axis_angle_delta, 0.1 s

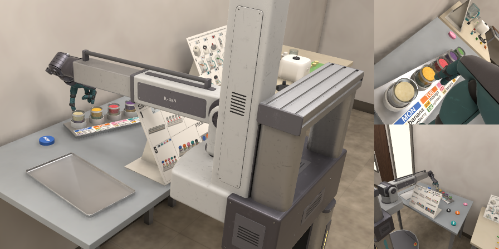R 793 -79 128, 0 -1 -100, 2 -100 1, 79, tips 15 0 122, 24 94 122, 6 95 123, -9 32 78, -18 32 70. Base. Camera -549 1120 914, 51 -74 -44, -80 -59 6

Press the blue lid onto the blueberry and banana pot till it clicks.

position: 1.1 5.1 -0.3; rotation: 0.10 -0.03 0.99 4.5; gripper: 7.9; thumb: 0.0 0.0 0.0; index: 0.0 0.0 0.0; middle: 0.0 0.0 0.0; ring: 0.0 -0.1 -0.1; little: 0.0 0.0 0.1
base: 0.0 0.0 0.0
